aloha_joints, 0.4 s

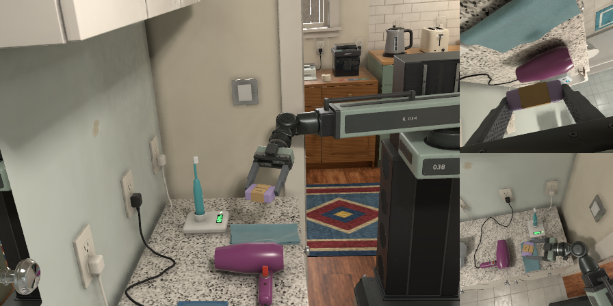R joints 81 25 59 -65 105, 350 -614 151, 84 -29 -46, 34 94 1, 77. Torso joints 630. Camera 1523 -555 714, -93 -11 -36, -9 99 -8
[1.411, 0.025, 1.033, -1.135, 1.829, 0.70, 0.630]

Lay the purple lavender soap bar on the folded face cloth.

[1.409, 0.025, 1.033, -1.132, 1.829, 0.61, 0.612]
